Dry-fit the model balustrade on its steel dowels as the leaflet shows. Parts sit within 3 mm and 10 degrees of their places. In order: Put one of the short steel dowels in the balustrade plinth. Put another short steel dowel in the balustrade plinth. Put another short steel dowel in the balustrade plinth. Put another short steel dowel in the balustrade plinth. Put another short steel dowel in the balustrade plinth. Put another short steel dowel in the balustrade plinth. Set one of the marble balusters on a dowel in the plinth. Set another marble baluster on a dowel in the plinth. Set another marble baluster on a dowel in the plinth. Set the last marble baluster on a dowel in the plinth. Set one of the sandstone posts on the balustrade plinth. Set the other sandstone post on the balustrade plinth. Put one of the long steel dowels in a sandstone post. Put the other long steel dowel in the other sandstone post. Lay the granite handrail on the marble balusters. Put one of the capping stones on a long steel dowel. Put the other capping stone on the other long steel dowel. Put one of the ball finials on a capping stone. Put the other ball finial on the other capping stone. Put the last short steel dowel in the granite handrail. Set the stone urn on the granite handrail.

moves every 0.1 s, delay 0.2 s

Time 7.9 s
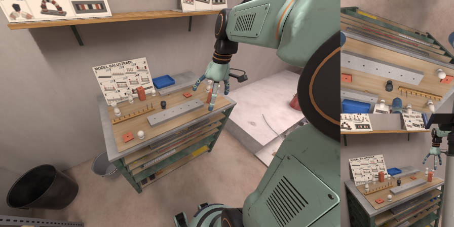C545 R548580359500600500404500470142t500418647i571541647m429541647e550512272 E483545

hold
E500510
E500534
E500561
E500577
E500570
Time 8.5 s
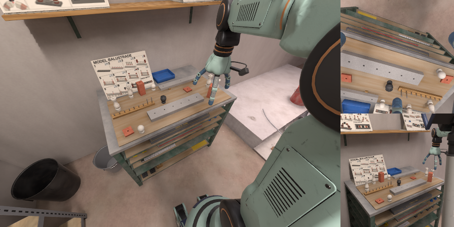C549 R548579360500600500404500470142t500418647i571541647m429541647e550511273 E483550

E500545
hold
hold
hold
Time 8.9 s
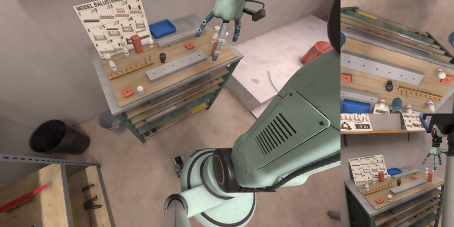C564 R548576363500600500404500470142t500418647i571541647m429541647e550507277 E483565

hold
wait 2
B502499501
B511497504
B525493510
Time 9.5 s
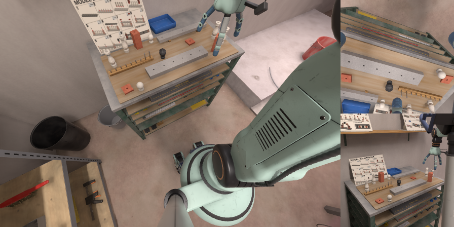C565 R548575364500600500404500470142t500418647i571541647m429541647e550507277 E483566

B539489516
B548486520
B552485521
B551485521
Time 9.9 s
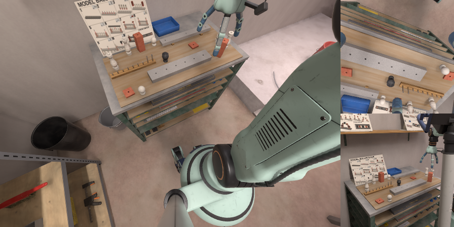C565 R548575364500600500404500470142t500418647i571541647m429541647e550507277 E483566

B543487518
B530491512
B514496506
hold
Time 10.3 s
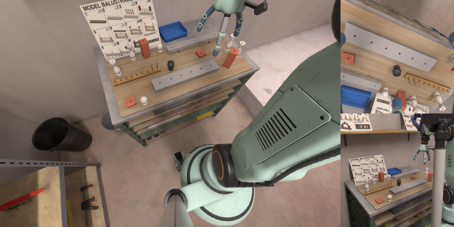C566 R548576363500600500404500470142t500418647i571541647m429541647e550507274 E483566

B499500500
B501500500
B503499501
B504499502
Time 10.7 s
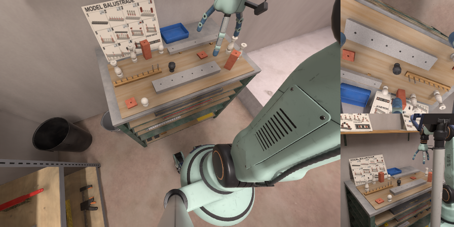C565 R548575364500600500404500470142t500418647i571541647m429541647e550507278 E483566

B505498502
B506498502
B507498503
B507498503
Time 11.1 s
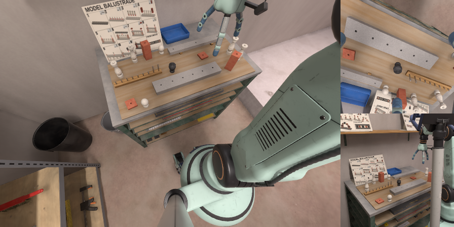C565 R548575364500600500404500470142t500418647i571541647m429541647e550507277 E483566

B507498503
B508498503
B509497504
B509497504
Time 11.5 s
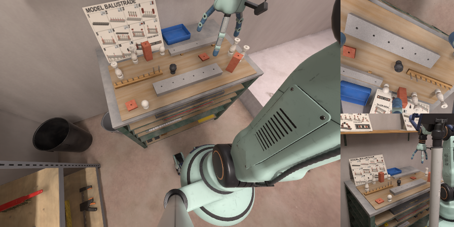C565 R548575364500600500404500470142t500418647i571541647m429541647e550507277 E483566

B509497504
B510497504
B510497504
B510497504
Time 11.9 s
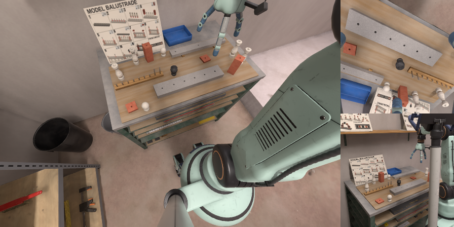C565 R548575364500600500404500470142t500418647i571541647m429541647e550507276 E483566

B511497504
B511497504
B510497504
B510497504
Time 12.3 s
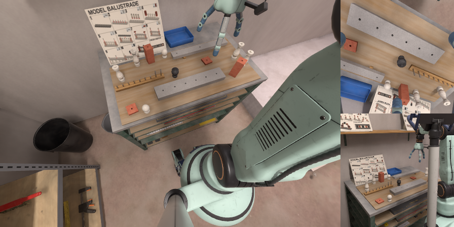C565 R548575364500600500404500470142t500418647i571541647m429541647e550507277 E483566

B510497504
B509497504
B509497504
B509497504
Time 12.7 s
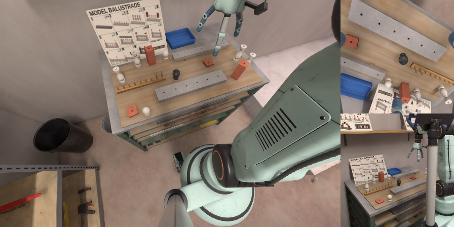C565 R548575364500600500404500470142t500418647i571541647m429541647e550507276 E483566

B508498504
B508498503
B507498503
B506498502
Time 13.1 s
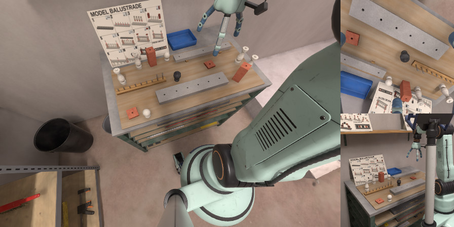C565 R548575364500600500404500470142t500418647i571541647m429541647e550507277 E483566

B505498502
B505498502
B504499502
B503499501
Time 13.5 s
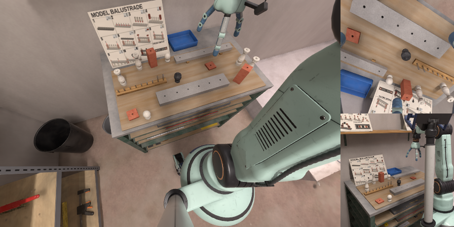C565 R548575364500600500404500470142t500418647i571541647m429541647e550507277 E483566

B503499501
hold
hold
hold
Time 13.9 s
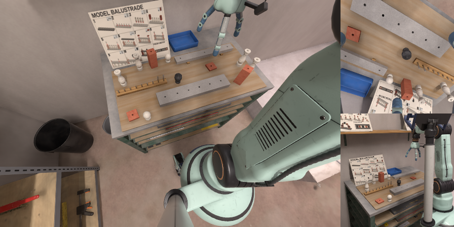C565 R548575364500600500404500470142t500418647i571541647m429541647e550507277 E483566

hold
hold
hold
hold
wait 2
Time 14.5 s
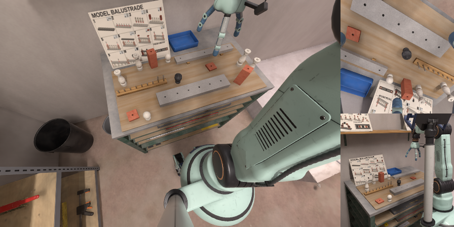C565 R548575364500600500404500470142t500418647i571541647m429541647e550507277 E483566

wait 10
E502491
E507469
E512446
E514437
E511449
hold
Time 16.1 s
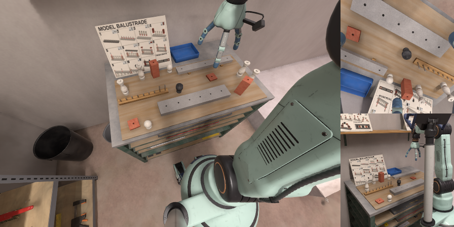C557 R552577360500600500404500473142t500418647i571541647m429541647e551509273 E484558

hold
hold
hold
hold
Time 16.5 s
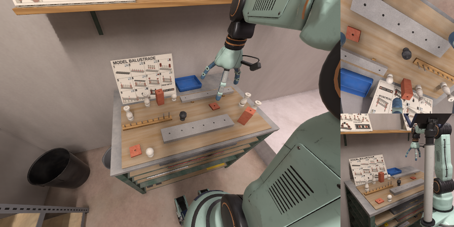C550 R556579357500600500403500476142t500418647i571541647m429541647e552511270 E486550

hold
R496502500500499500500t500501500i499499500m501499500
R492504500500498500500t500505502i493496503m507496503
R485507501500497500500t500504500i496498500m504498500
R478510502500496500500t500510499i492496499m508496499
R468514502500494500500t500509499i493496498m507496498
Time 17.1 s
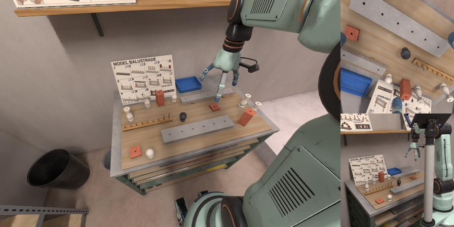C549 R554580357500600500403500475142t500420647i569540647m431540647e552511270 E486550

R461517503500493500500t500505501i495497501m505497501
R457518503500492500500t500515503i479488503m521488503
R455519504500491501500t500505500i492496500m508495500
R454520505500491501500t500506498i495497498m505497498
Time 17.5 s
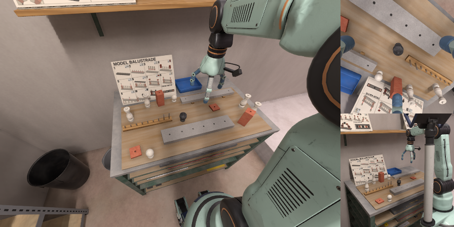C549 R539587358501600500406501466123t500430648i560535648m440535648e550512274 E486550

R454521506500491501500t500503497i497498497m503498497
R455520504500491501500t500506499i493496499m507496499
R455519503501491501500t500508500i491494500m510495500
R455519503501491501500t500510500i490494500m510494500
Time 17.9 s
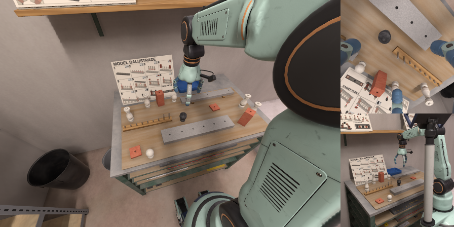C549 R519596360501600499412500453099t500440646i548528647m452528647e544515281 E486550

R455520503500491501500t500510500i490494500m510494500
R455522503500492501500t500508500i489494500m510494500
R456522503500492501500t500510500i489494500m511494500
R456526502500492501500t500512500i489494500m511494500
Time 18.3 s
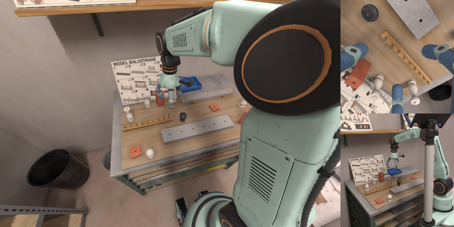C549 R499604362501600500419500442074t500451647i537521647m463521647e536519288 E486550

R458529503500493501500t500512500i489494500m511494500
R463531504501495501500t500512500i489494500m511494500
R469531504501496501500t500512500i495497500m505497500
R476526503500497501500t500512500i495497500m505497500
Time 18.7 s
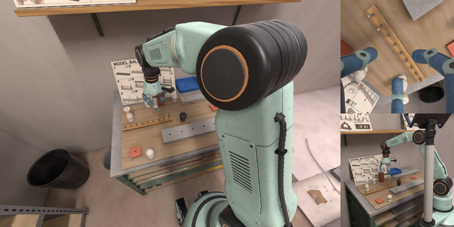C549 R481616363500600499426500433045t500464647i524514647m476514647e526527296 E486550

R482521501500498500500t500503499i495497498m505497498
R488515501t500511495i481489491m519489491
R492510500500499501500t500504499i495497498m505497498
R496504500t500515495i486492492m514491492
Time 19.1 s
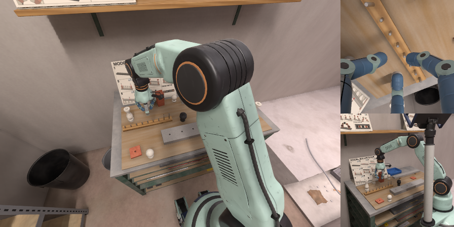C549 R472626364500600500428500430029t500476646i519511647m481511647e521532300 E486550

Rt500498503i509505505m491505505
Rt500502499i498499499m502499499
Rt500494504i510506505m490506505
hold
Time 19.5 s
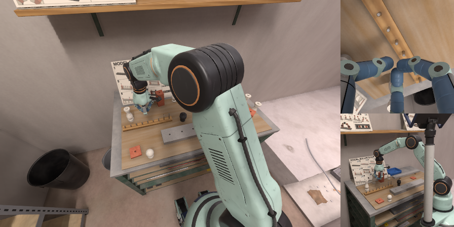C549 R469628364500600500429499430004t500486643i507504642m493504642e519533301 E486550

R500503500i507504503m493504503
R500506500t500497500i505503501m495503501
R500512500t500498500
R499517500t500496500i504502500m496502500
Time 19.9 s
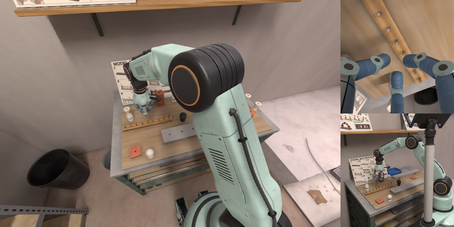C549 R469629364500600500429499430022t500480647i516509646m484509646e519533301 E486550

R499522501501500500500
R499525501t500497500i503502500m497502500
R499524500t500498500
R499519501t500498500
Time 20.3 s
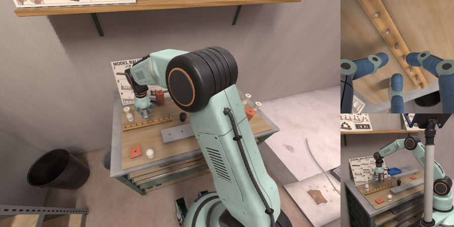C549 R469636364500600500429500430031t500477647i520512646m480511646e518535303 E486550

R500513500
R500508500
R500504500
hold
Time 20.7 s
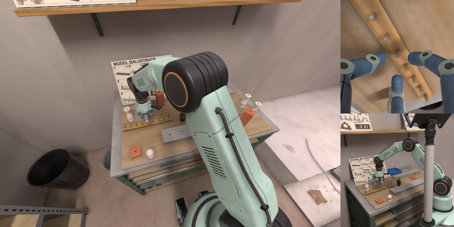C549 R469645364500600500429500430035t500474647i522513646m478513646e516539305 E486550

hold
hold
R500503500
R500508500t500501500
R500514500
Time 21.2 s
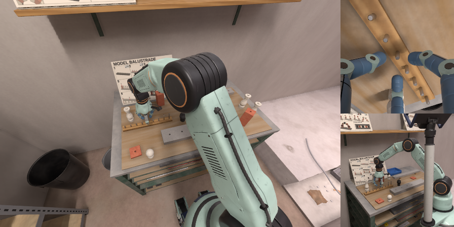C549 R469645365500600500429500430035t500474647i522513646m478513646e516539306 E486550

R500516500
R500513500
R500509500
R500505500
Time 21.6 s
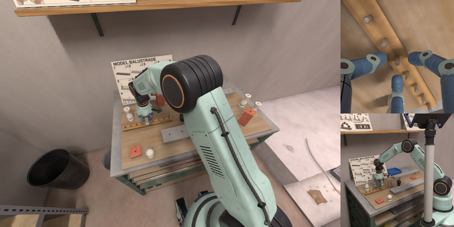C549 R469651364500600500429500430035t500475647i522513646m478513646e515541307 E486550

hold
R500500500
hold
Rt500505500i496498500m504498500
hold
Rt500505500i496498500m504498500
